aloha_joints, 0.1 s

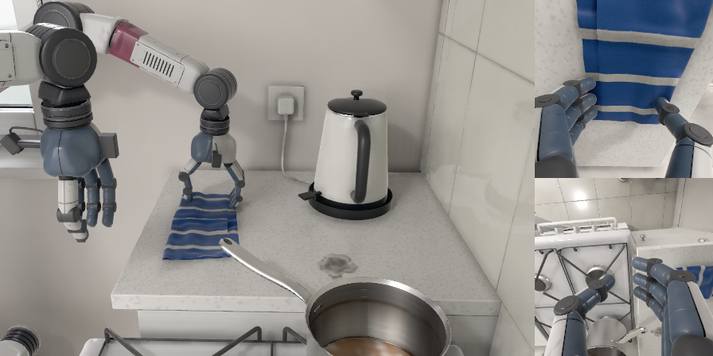R joints 154 33 56 95 127 84 138, 575 -189 1062, 0 0 -100, 0 100 0, 22, tips 0 -21 145, 23 19 146, 0 19 146, -23 19 147. L joints 142 -3 11 60 -6 -69 17, 704 160 932, -7 -1 -100, -99 -10 7, 76, tips 0 50 145, 23 -45 147, 0 -44 146, -23 -45 147. Torso joints 121. Camera 843 -807 1416, -2 91 -41, 100 2 0
[2.478, -0.050, 0.185, 1.042, -0.111, -1.208, 0.293, 0.61, 0.000, 0.050, 0.145, 0.023, -0.045, 0.147, 0.000, -0.044, 0.146, -0.023, -0.045, 0.147, 2.696, 0.581, 0.980, 1.659, 2.222, 1.470, 2.409, 0.17, 0.000, -0.021, 0.145, 0.023, 0.019, 0.146, 0.000, 0.019, 0.146, -0.023, 0.019, 0.147, 0.121]

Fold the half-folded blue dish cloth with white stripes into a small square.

[2.479, -0.049, 0.185, 1.038, -0.110, -1.215, 0.292, 0.62, 0.000, 0.051, 0.145, 0.023, -0.045, 0.147, 0.000, -0.045, 0.146, -0.023, -0.045, 0.147, 2.697, 0.581, 0.980, 1.659, 2.222, 1.470, 2.408, 0.17, 0.000, -0.022, 0.146, 0.023, 0.019, 0.146, 0.000, 0.018, 0.146, -0.023, 0.020, 0.147, 0.121]
